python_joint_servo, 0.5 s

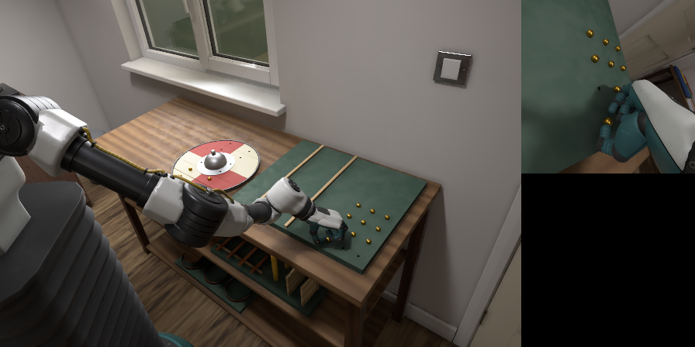R joints -25 54 66 13 -51 86, 162 -739 20, -20 -9 -98, 18 -98 5, 10, tips 18 29 107, 18 65 108, 6 44 74, -10 40 66, -22 39 59. Torso joints 460. Base. Camera -532 -626 814, 79 7 -60, 0 -99 -11
arm.servo_j([-0.440, 0.944, 1.151, 0.228, -0.885, 1.509])
arm.gripper.move(0.010)
arm.move_thumb(0.018, 0.029, 0.107)
arm.move_index(0.018, 0.065, 0.108)
arm.move_middle(0.006, 0.044, 0.074)
arm.move_ring(-0.010, 0.040, 0.066)
arm.move_little(-0.022, 0.039, 0.059)
torso.move(0.460)
base.move(0.000, 0.000, 0.000)

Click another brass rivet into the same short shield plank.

arm.servo_j([-0.437, 0.940, 1.145, 0.221, -0.880, 1.507])
arm.gripper.move(0.003)
arm.move_thumb(0.018, 0.034, 0.107)
arm.move_index(0.018, 0.059, 0.108)
arm.move_middle(0.006, 0.043, 0.073)
arm.move_ring(-0.010, 0.040, 0.065)
arm.move_little(-0.021, 0.039, 0.059)
